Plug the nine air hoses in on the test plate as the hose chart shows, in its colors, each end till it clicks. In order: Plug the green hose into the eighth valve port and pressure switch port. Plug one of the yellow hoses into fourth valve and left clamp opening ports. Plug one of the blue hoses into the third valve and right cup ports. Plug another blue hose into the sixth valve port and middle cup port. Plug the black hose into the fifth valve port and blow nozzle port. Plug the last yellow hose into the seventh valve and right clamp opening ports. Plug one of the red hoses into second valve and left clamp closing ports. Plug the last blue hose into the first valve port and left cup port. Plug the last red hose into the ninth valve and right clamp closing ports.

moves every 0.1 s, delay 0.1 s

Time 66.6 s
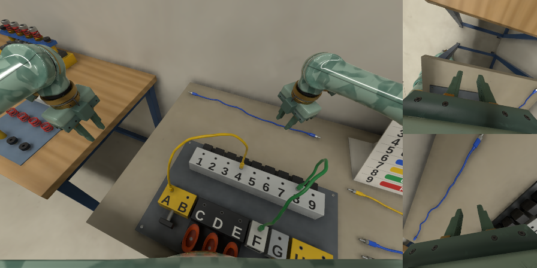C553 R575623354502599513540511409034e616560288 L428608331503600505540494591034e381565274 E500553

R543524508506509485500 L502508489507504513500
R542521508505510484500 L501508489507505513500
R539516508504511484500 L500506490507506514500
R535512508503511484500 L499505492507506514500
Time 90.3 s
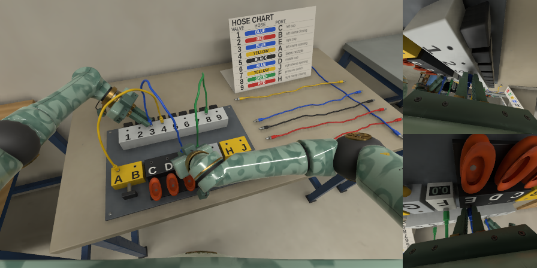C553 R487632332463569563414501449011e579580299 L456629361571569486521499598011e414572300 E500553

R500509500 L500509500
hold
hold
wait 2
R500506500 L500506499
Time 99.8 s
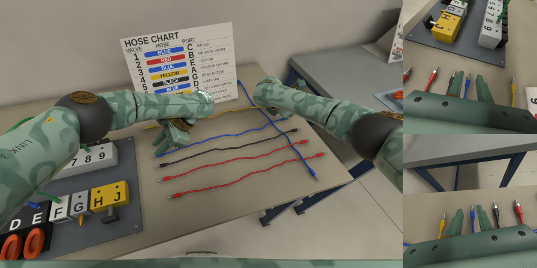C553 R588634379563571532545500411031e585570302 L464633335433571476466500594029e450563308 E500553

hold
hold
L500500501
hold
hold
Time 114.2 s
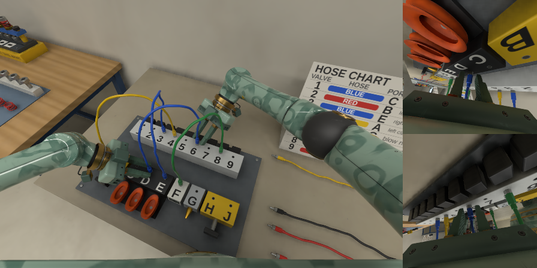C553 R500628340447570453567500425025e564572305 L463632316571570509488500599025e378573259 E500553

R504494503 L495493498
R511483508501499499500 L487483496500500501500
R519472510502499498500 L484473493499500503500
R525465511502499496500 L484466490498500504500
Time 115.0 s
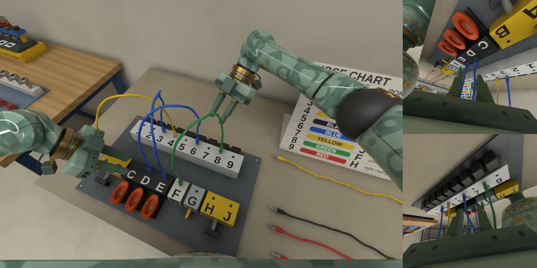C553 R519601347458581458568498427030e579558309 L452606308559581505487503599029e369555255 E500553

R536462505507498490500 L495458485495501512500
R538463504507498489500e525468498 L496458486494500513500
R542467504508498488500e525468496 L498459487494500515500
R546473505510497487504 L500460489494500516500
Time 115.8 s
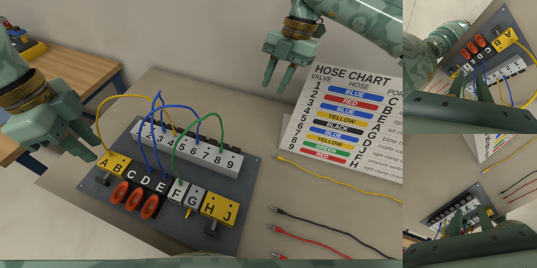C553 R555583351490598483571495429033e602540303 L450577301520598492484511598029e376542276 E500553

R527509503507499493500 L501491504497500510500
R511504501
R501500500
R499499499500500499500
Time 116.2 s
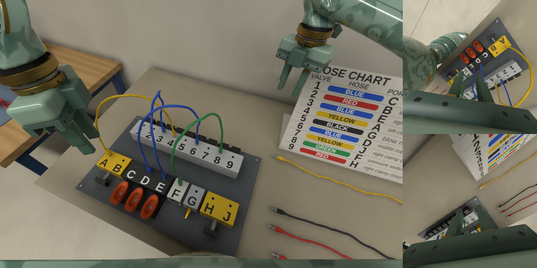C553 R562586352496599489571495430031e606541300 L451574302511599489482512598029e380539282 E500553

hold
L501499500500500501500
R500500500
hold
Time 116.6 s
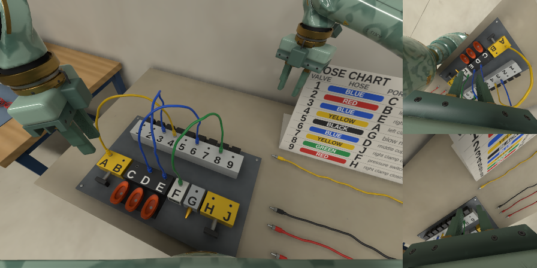C553 R562586352497599489571495430031e605541301 L451574302510599489482512598029e380538282 E500553

hold
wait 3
R500500499 L501500499
hold
L500500499
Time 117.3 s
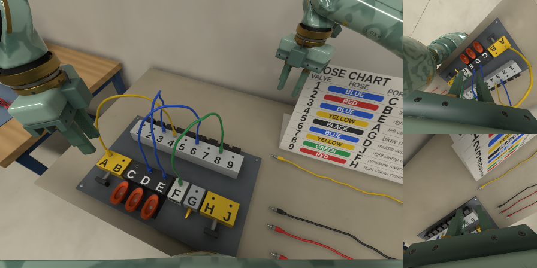C553 R562586352497599489571495430031e606541300 L451574302511599489482512598029e381538282 E500553

L500500499
hold
B500500499
B497498493
B492495482
R502499498 B487491469
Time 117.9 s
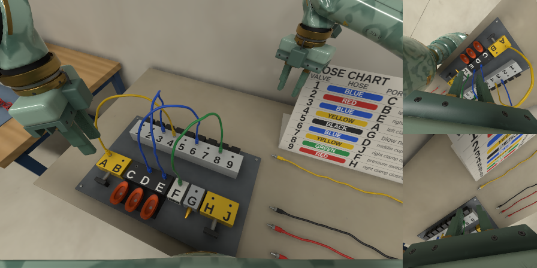C553 R562586352497599489571494430031e607541298 L451575301511599489482513598029e382538282 E500553

L502499497500500500500 B482488457
L502499498 B478486448
B475484440
B472483432
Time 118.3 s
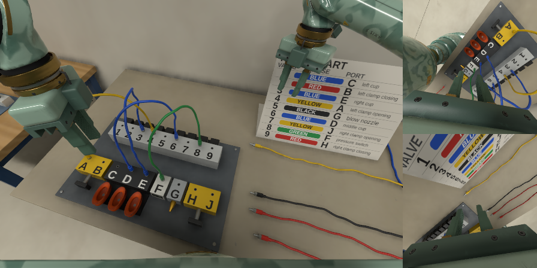C553 R562586352497599489571495430031e606541300 L451574301511599489482513598029e381539282 E500553

B469482427
B467480424
B467480424
B468481426
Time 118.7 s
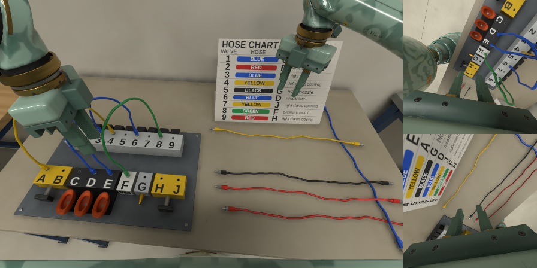C553 R562586352496599489571495430031e609541296 L451574301511599489482513598029e383539284 E500553

B470482430
B473483435
B477485443
B480487453
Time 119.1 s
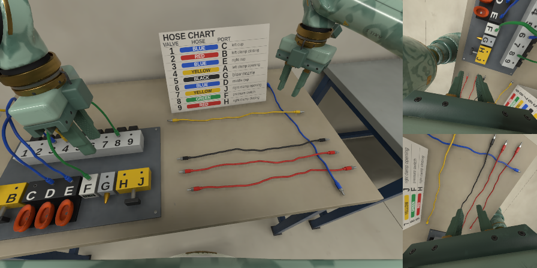C553 R562586352496599489571495430031e605541301 L451574302511599489482513598029e380539282 E500553

B485490464
B490493476
B495497488
hold
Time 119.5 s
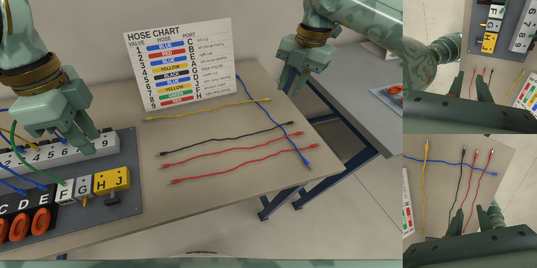C553 R562586352496599489571495430031e606541301 L451574302511599489482512598029e380539283 E500553

hold
hold
hold
hold
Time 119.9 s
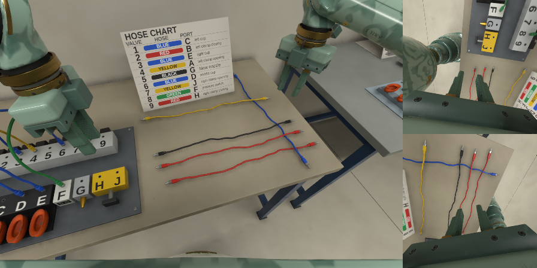C553 R562586352496599489571495430031e606541300 L451574301511599489482513598029e380539282 E500553

hold
R510512506505500497500 L500509507499499505500
R521525513509501493500 L500518515498498510500
R528533518512502491500 L502524521497498514500
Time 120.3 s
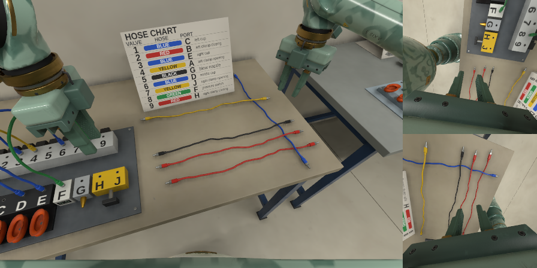C553 R565590354500600494570496429031e607545300 L451577304506599488481513597029e384539286 E500553

R530534520514502489500 L502527525497498516500
R529531520514503488500 L501528526497498517500
R527527519514504488500 L501528527498498518500
R525524517514505488500 L504529528499498518500
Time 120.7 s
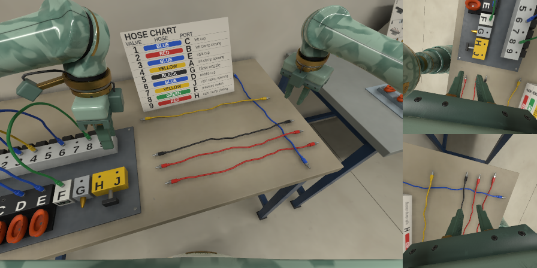C553 R577604363516598512567498426031e609553296 L451589314483597482475513596029e397540298 E500553

R523521516513506487500 L506530529499499518500e543500526
R519517515512507487500 L509530527500500518500
R515515514511507487500 L512529525500501518500
R512514512510508486500 L515530522500501517500e555509517
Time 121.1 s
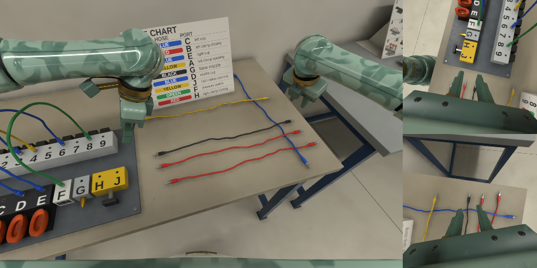C553 R587613371538588528558500419031e607558296 L455603328454586480470507595029e417541308 E500553

R509515510509509486500 L518532520500501515500e556514512
R506518509508509487500 L518535518500502513500
R504523507507508488500 L517538514500503512500
R502526505505506491500 L513538510500502508500
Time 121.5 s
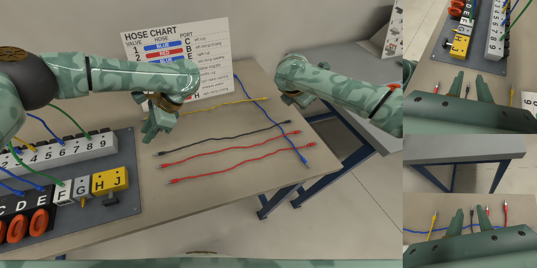C553 R590621374556577531549499413031e598564300 L462617335438576479471503596029e442551312 E500553

R500527503504504494500 L510536506501501505500
R499525501 L505531502501501502500
R499522500 L502525500501501501500
R499513499500500499500 L501514500
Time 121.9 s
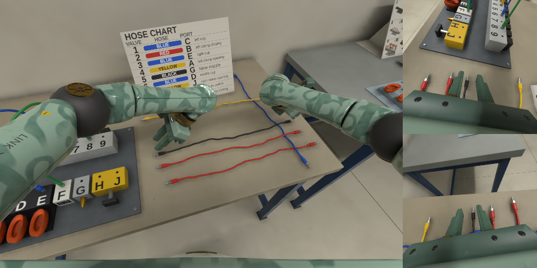C553 R591633376563571531544500410031e591569301 L465632338432570480472500596029e452563308 E500553

hold
R500500499 L500501499
hold
hold
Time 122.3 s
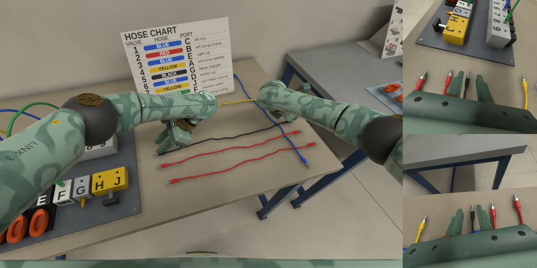C553 R591634376564571531544499410031e590570301 L465634338432571481472500596029e453564307 E500553

hold
R501512500501500501500 L500511500
R502523501 L501522501
R501523501 L501522500
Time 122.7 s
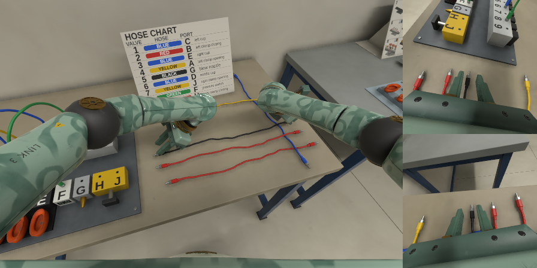C553 R591641376563571531544500410031e588572300 L466640338432571480472500596029e456568305 E500553

R500514500 L500515500
R499508499 L500508500
R500504499 L501505499
R500502500
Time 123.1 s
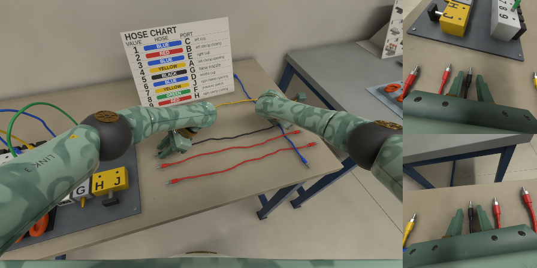C553 R591644376563571531544500410031e585574300 L466643338432571480472500596029e459571303 E500553

hold
hold
R500499499500500500469 L499499500500500499471
hold
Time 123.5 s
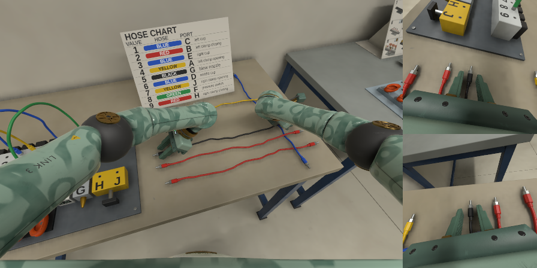C553 R591644376563571531544500410016e585574300 L466643338432571481473500596027e458571303 E500553

L500500500500500500500
L500500499
hold
hold
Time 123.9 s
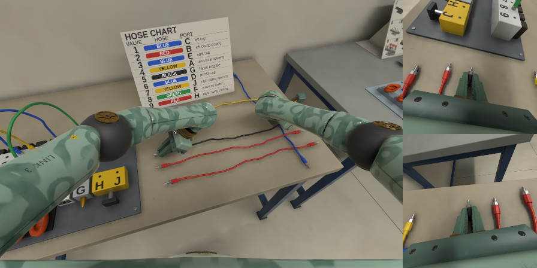C553 R591644376563571531544500410011e585574300 L466643338432571480473500596011e458571303 E500553

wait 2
R499489499501499501500 L500488502500501499500
R497478498501499503500 L499476506500502497500
R495476493500497508500 L496471514500504493500
R492480488499496512500e535485491 L493472521499507490500
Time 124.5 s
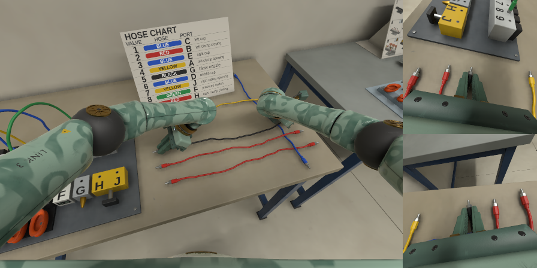C553 R590639375560573533545503411011e593571299 L465637340434573482475501597011e451565307 E500553

R490486485499495515500 L493477525499509488500
R488494482498495516500 L494483525500509486500
R486499480498495516500 L494486523500509486500
R485500479498495517500 L494487522499509486500
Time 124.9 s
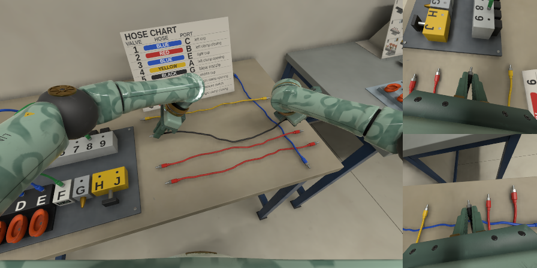C553 R585634369540584536551512415011e607567293 L463628351448585489488506599011e440560309 E500553

R485501478497495517500 L495488520499509485500
R484501477497495517500 L497488518499509485500
R483501474496495517500 L498486516499509485500
R482500473496495516500 L499485514499508485500
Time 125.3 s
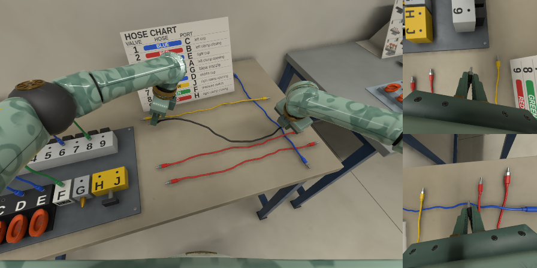C553 R578634358513593534553523418011e616566285 L461622361469595493506509599011e432557309 E500553

R481500471495496516500 L500483511499508485500
R481498471494496516500 L501482509498508486500
R481497470494496516500 L502481507498507486500
R483496472495497515500 L502482504498506487500
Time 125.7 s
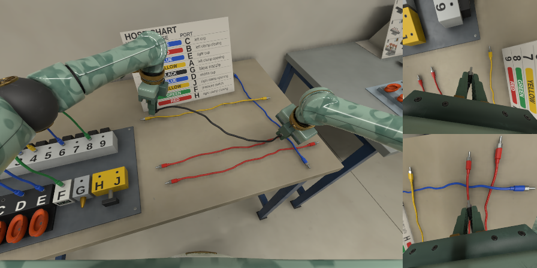C553 R570633347492596528552528420011e623565278 L461615365487599493518509598011e427555309 E500553

R489498482496498509500 L501488501498504492500
R495499493
R499500499499500501500
L500500500500500500500
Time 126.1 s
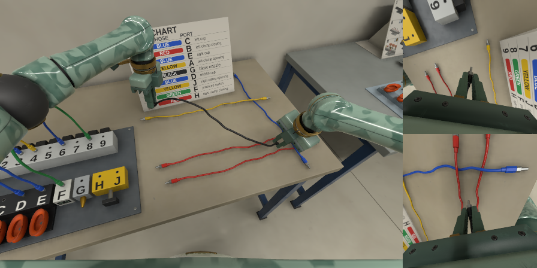C553 R566632341481595524551530419011e625564275 L461611366497600492524509597011e425554309 E500553

hold
hold
B500503500
B501511500
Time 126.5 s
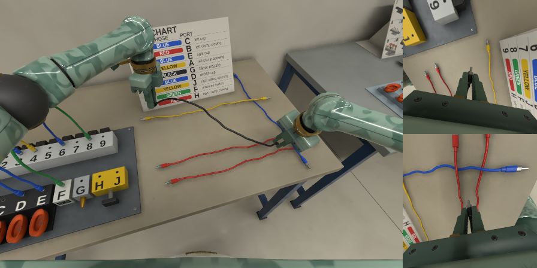C553 R566633341481595524551530419011e624564275 L461611366496600492524509597011e425554309 E500553

B503521500
L497500500 B505531499
B506540499
B507549500
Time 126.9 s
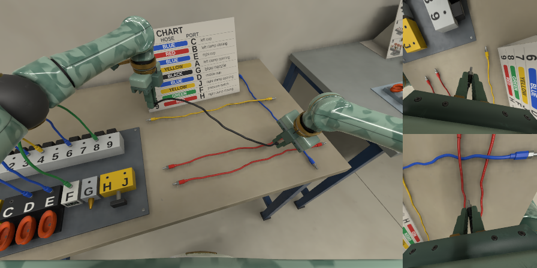C553 R566633341481595524551530419011e622564276 L461611366496600492524509597011e422554309 E500553

B508555500
B509560499
B510563499
B510566500
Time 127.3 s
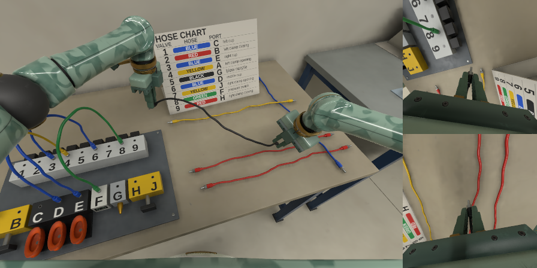C553 R566632341481595524551530419011e624564275 L461611366496600492524509597011e425554309 E500553

B510566500
B509563500
B509561500
B509556499
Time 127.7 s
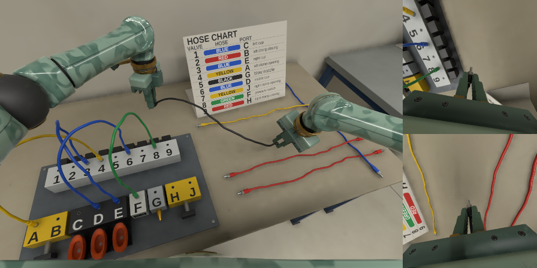C553 R567632341481595524551530419011e622564276 L461611366497600492524509597011e422554309 E500553

B508550499
B506542500
B504533500
B503523500
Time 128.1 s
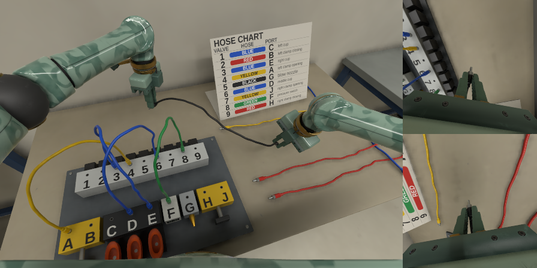C553 R567632341481595524551530419011e624564275 L462611366497600492524509597011e425554309 E500553

B502513500
hold
hold
hold
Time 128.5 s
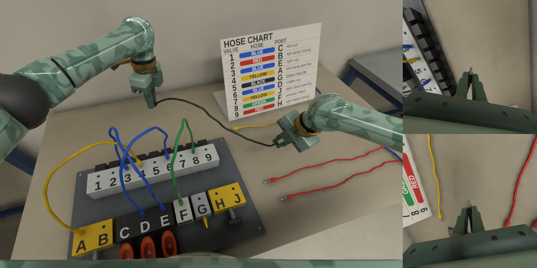C553 R567632341481595524551530419011e625564275 L461611366497600492524509597011e425554309 E500553

hold
hold
hold
hold
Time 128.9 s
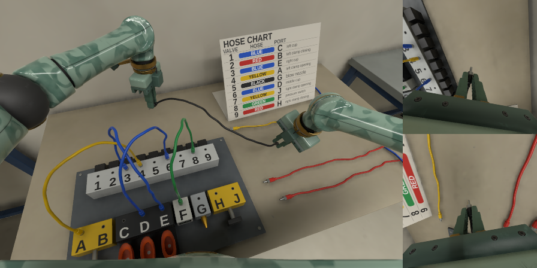C553 R567632341481595524551530419011e625564275 L461611366497600492524509597011e425554309 E500553

hold
hold
R486494491496501504500 L502500497499504495500
R472489481492503509500 L505500493498509491500
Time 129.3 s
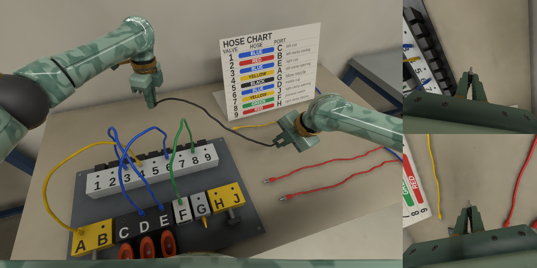C553 R564632339479595522549530418011e624564276 L462611365499600491526509596011e424555308 E500553

R463485475490504512500 L505500491497511488500
R460484473489504513500 L505499490496511487500
R458484471489504513500 L505500488496512487500
R458484471488504513500 L504500486495511487500
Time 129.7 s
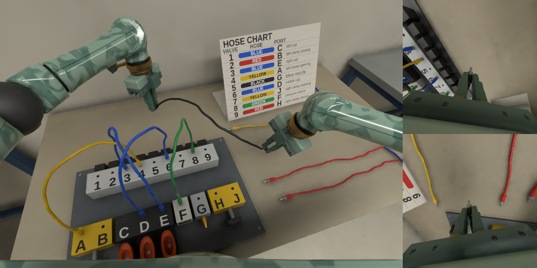C553 R550626330465593511540525412011e623564277 L464611362513598486542507591011e420558306 E500553

R457484470488503512500 L502500483494510487500
R457484469489503511500 L500499481494510487500
R456485468489504511500 L499499476493510486500
R457486469489504511500 L499498471492509487500
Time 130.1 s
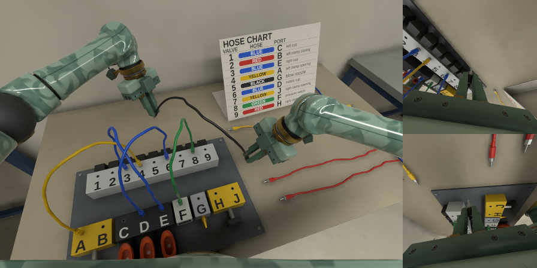C553 R531619317449586498531516406011e620567280 L465612354529592475557505582011e414562303 E500553

R458487469490504510500 L500498465491509487500
R459490469491504509500 L500498460491509487500
R460496471492503509500 L500501456490509487500
R462503473493503508500 L500505456490509488500
